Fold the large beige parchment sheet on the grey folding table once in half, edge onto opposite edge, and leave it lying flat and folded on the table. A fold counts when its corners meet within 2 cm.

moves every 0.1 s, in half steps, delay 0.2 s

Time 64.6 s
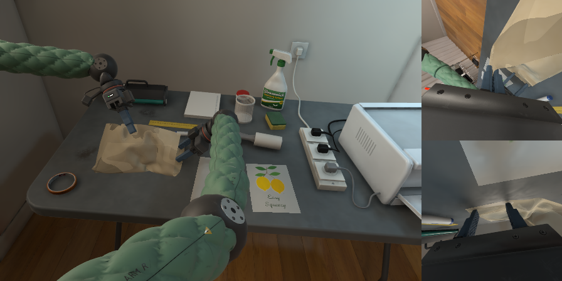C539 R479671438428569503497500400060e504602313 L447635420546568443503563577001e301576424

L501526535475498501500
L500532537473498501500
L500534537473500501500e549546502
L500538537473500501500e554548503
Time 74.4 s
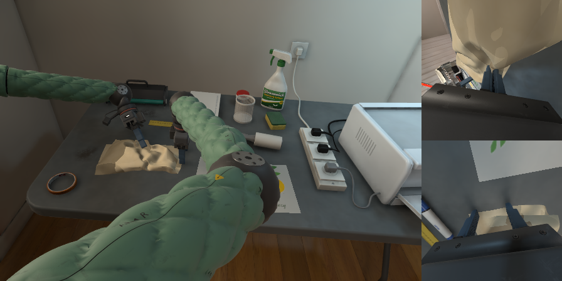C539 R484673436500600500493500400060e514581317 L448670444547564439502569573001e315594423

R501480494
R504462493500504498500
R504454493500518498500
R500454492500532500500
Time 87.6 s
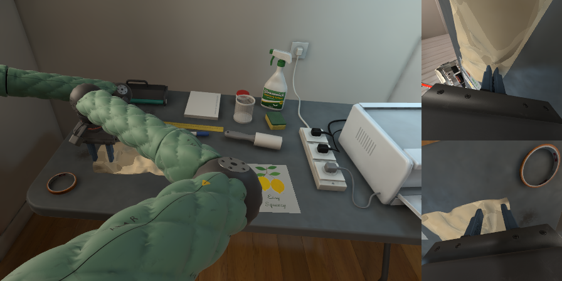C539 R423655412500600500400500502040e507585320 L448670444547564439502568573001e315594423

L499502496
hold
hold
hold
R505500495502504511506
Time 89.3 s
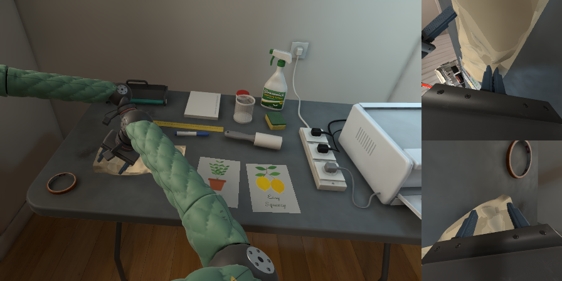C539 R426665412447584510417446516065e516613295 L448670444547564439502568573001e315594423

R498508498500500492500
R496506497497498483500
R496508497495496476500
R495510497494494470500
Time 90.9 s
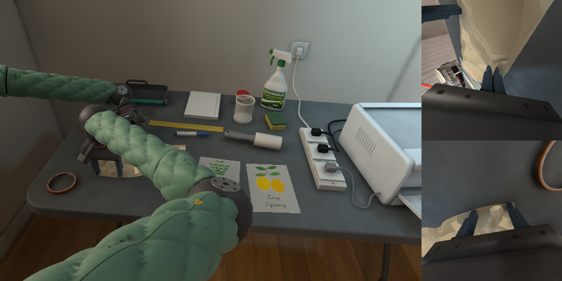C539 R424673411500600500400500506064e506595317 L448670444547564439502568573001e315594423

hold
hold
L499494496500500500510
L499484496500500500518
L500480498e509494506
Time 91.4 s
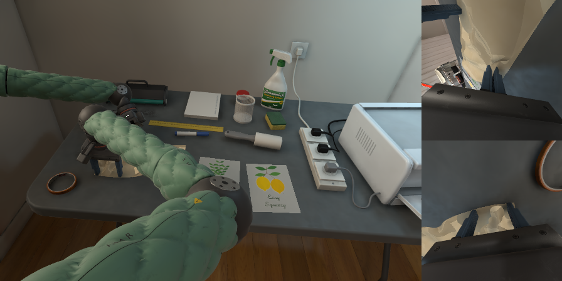C539 R424673411500600500400500506064e506595317 L448670444547564439502568573006e314594423

L500484500e511498504
L501484506e514502503
L498490508
L496490518
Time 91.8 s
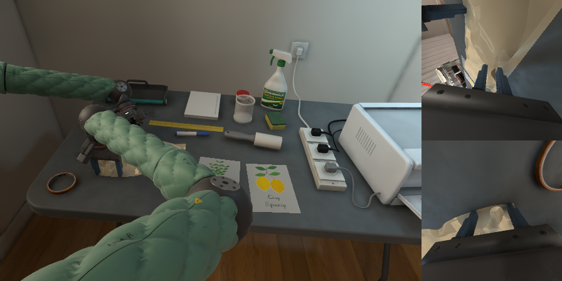C539 R424673411500600500400500506064e506595317 L448667445547564439502568573019e314591424

L492486527502500500500
L487480532506500501500
L479470534514500503500
L466454534523502505500
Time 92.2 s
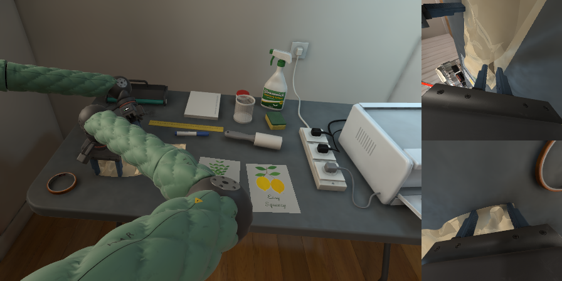C539 R424673411500600500400500506064e506595317 L446664451546566441502566575019e314590424

L453440529529502506500
L439436516533502507500
L434440503531502507500
L442456494525502505500
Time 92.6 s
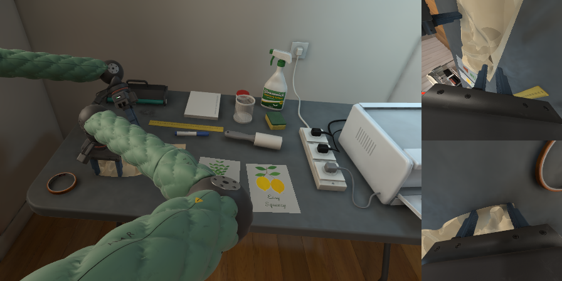C539 R424673411500600500400500506064e506595317 L437653456543578455500550586019e303578425

L455474489518502504500
L475488491510502502500
hold
hold
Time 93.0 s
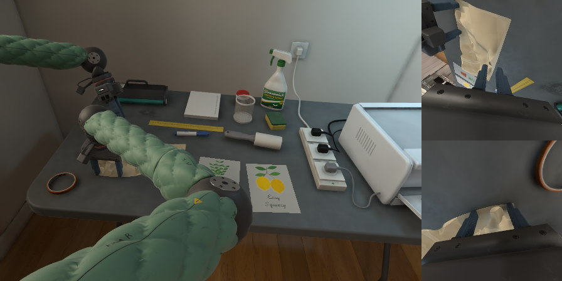C539 R424673411500600500400500506064e506595316 L427647455540585466500537593019e293568423

hold
R501498496
hold
hold
R500498498 L499496496
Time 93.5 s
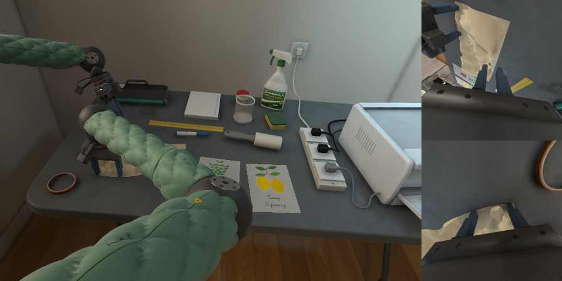C539 R424673411500600500400500506064e506595316 L427647455540585466500537593019e293568423

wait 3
R500488498
R504474499
R513458499500498498500
R527450499501498496511
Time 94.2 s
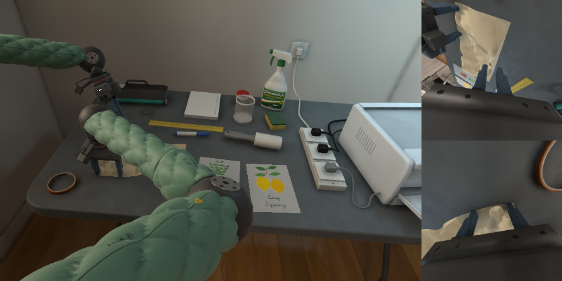C539 R425671411500600500400500506064e507594316 L427647455540585466500537593019e293568423

R551446500500496490500
R575450503500494482523e520448510 L500496498
R591460507499494477500e523442509
R595476505498494479512
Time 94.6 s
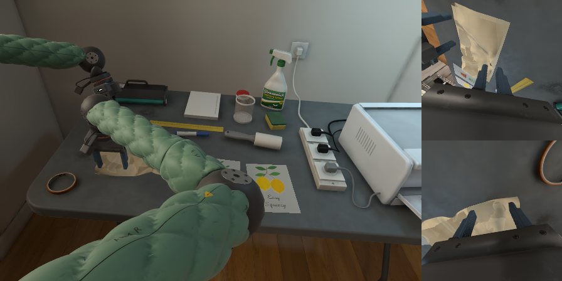C539 R433661411506600500400506503085e513585316 L427647455540585466500537593019e293568423

R599488506500494480500
R593498505500496482500
R579504504499496484500
R557506502500496488500
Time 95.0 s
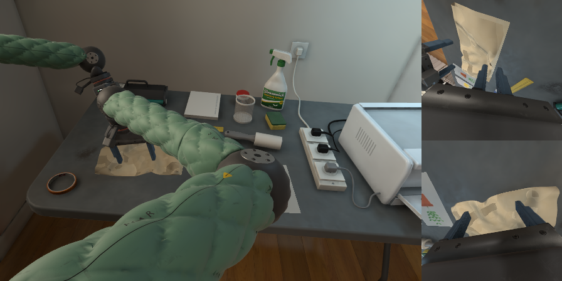C539 R454657413521598501402521499099e519577315 L427647455540585466500537593019e293568423

R527502499 L498496498
R509498498
hold
hold
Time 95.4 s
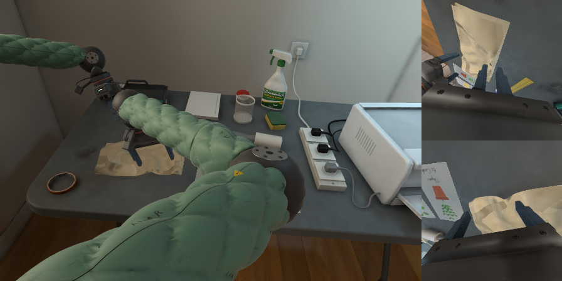C539 R464659414528596501404528497099e521575313 L427647455540585466500537593019e293568423

R491510492501506494500e478506516
R486524487500512490500e469512522
R488528489500510490500
R497526495499504494500
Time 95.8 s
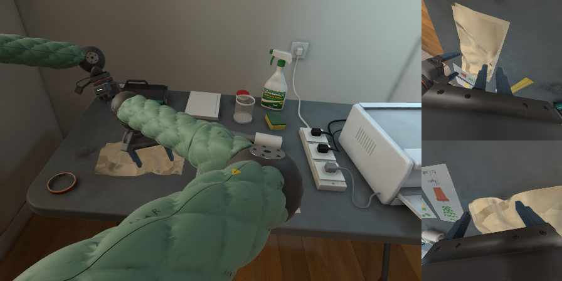C539 R463662413531595500405531501099e519576315 L427647455540585466500537593019e293568423

R501520496501502496500
R501516496 L501496496
R501510496500500502500
R500506498501500506500
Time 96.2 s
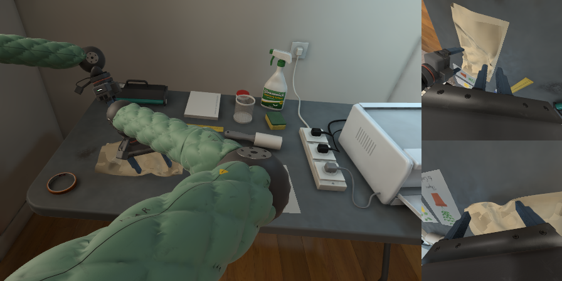C539 R462667412535594499406535504099e517579316 L427647455540585466500537593019e293568423

R500506498501498513500
R502510498500496518500
R504510501499494522500
R504512503499490522500
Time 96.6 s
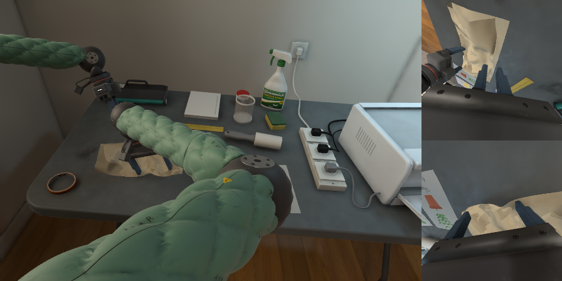C539 R462669413526597500403526502099e519581313 L427647455540585466500537593019e293568423

R504510503500490520500
R504510503500490518500
R501508504501490516500
R500508502499492514500
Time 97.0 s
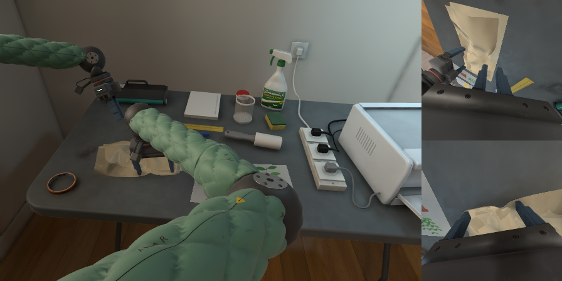C539 R463671414509600501401509494099e522586308 L427647455540585466500537593019e293568423

R500506500500496512500
R500506498500498510500
R500504498500498508500
Re491504506
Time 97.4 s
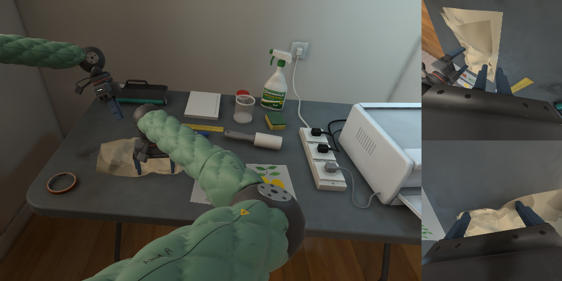C539 R463672414502600500400502491099e523588306 L427647455540585466500537593019e293568423

R500502498
hold
hold
hold
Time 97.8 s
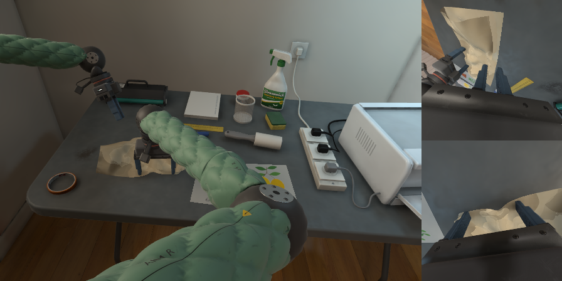C539 R463673414500600500400500491099e523588306 L427647455540585466500537593019e293568423

hold
hold
hold
R500498498
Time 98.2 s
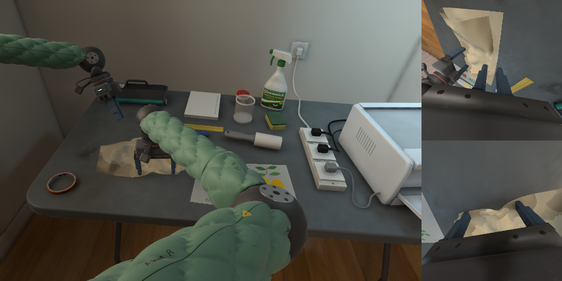C539 R463673414500600500400500491099e523588306 L427647455540585466500537593019e293568423

R500492498
R501482496
R499464494
R500450492500500500490
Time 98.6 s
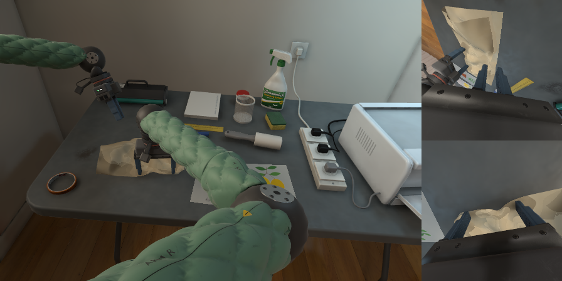C539 R463671414500600500400500491099e524587306 L427647455540585466500537593019e293568423

R504444482
R508446471500500500476
R512458462
R512472460e522488482
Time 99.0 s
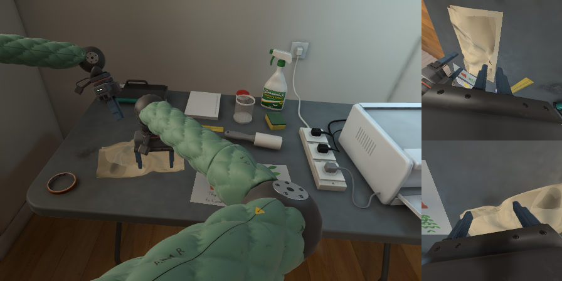C539 R464661411500600501400500491070e529583303 L427647455540585466500537593019e293568423

R508488473
hold
hold
hold
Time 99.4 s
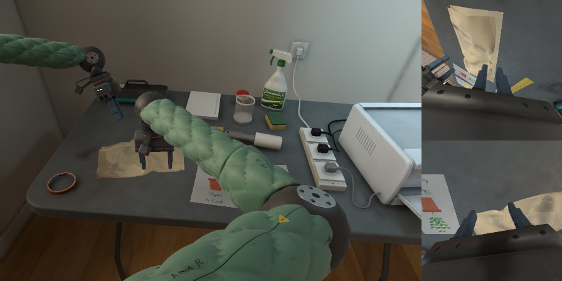C539 R466657406500600500400500491070e533580300 L427647455540585466500537593019e293568423

hold
hold
R503496495
hold
hold
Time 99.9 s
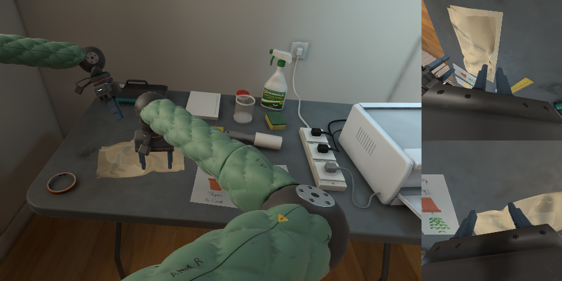C539 R466657405500600500400500491070e533580300 L427647455540585466500537593019e293568423

hold
L498498489504508499505
L496500479507516497513
L494502472511526496500
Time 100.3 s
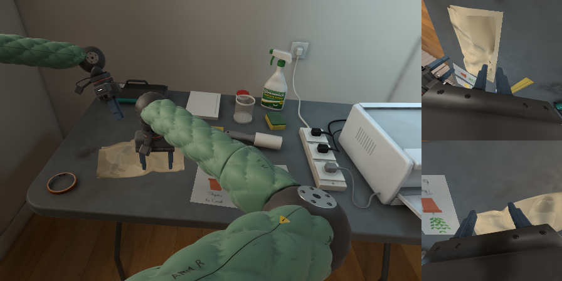C539 R466657405500600500400500491070e533580299 L427647455540585466501537593019e293568423

L494502468513532497513
L495504466513534497500e511506504
L494506468515534497508
L494508470515534495500
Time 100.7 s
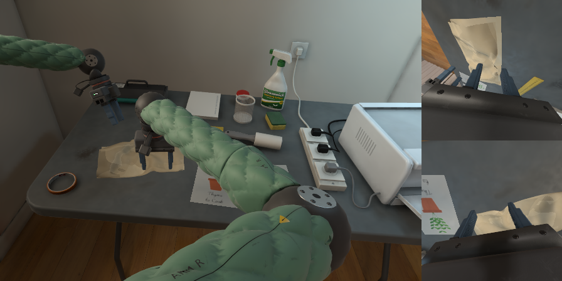C539 R466657405500600500400500491070e533580299 L426649449535587465521529593040e292567423

L496510469513534495507
L496512473513532497500
L495512474515532497504
L496514473515534495500
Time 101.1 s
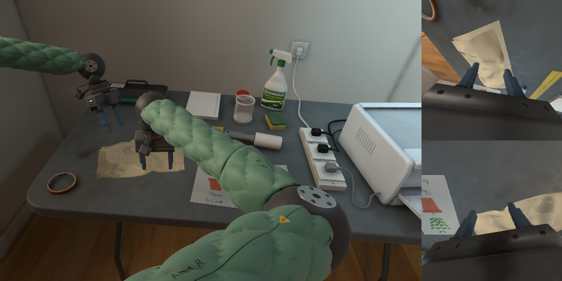C539 R466657405500600500400500491070e533580299 L425651443529589466545518587055e292568422

L495516476513534497500
L497520477513534497500
L496518479513532495500
L495516483513530497500
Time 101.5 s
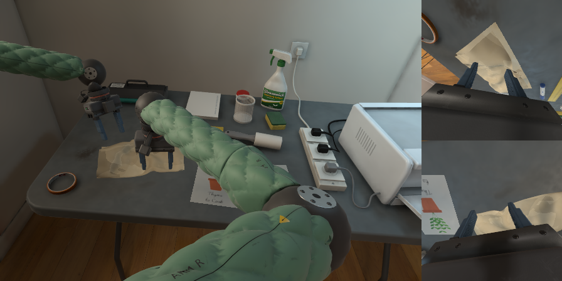C539 R466657405500600500400500491070e533580299 L424655438524592469567508574059e293569422

L497516487511524498500
L500522492506514499500
L499528496502504498500
L498530500
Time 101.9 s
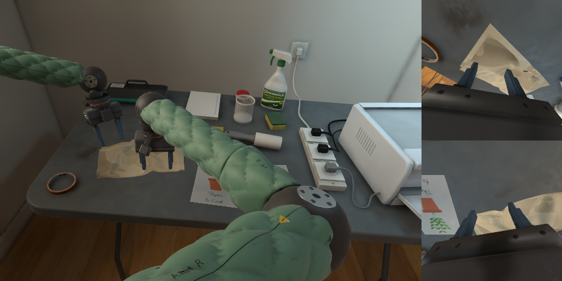C539 R466657405500600500400500491070e533580300 L423661435520594472581500559059e294571422

L495528503
L495524503
L495520503
L496516501
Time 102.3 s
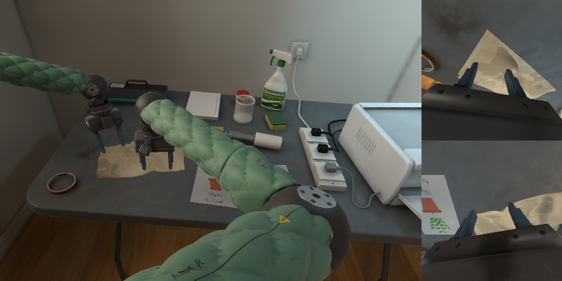C539 R466657405500600500400500491070e533580300 L422667436521594472581500559059e295574422

L496512499
L498508500
L498504500
hold
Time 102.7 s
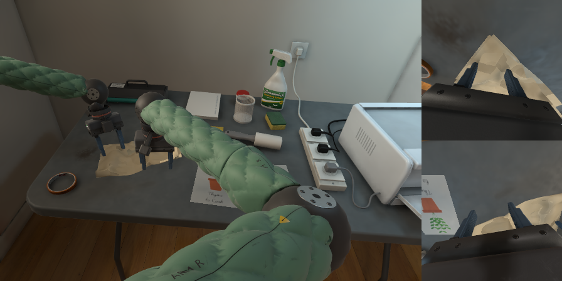C539 R466657405500600500400500491070e533580300 L422671436521594473581500559059e295575422

L500500498
hold
hold
hold
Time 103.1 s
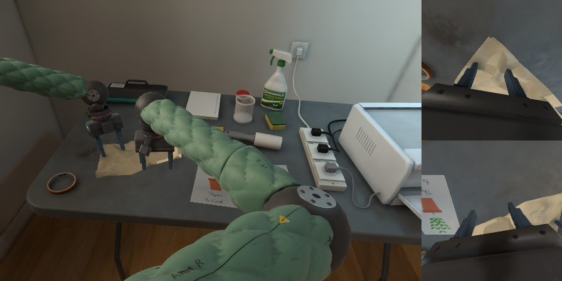C539 R466657405500600500400500491070e533580300 L422672437521594472581500559059e295575422

hold
hold
hold
hold
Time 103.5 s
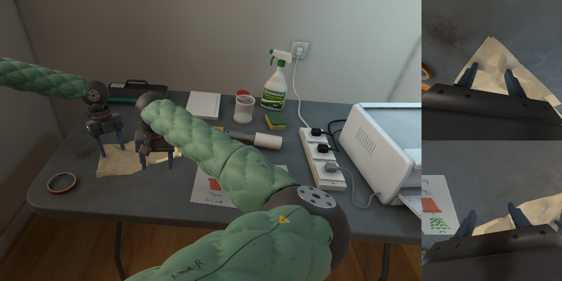C539 R466657405500600500400500491070e533580300 L422672437520594472581500559059e295575422

hold
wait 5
R500484500500510500500
R500470502500520500500
R500460508500528500500 L501500496
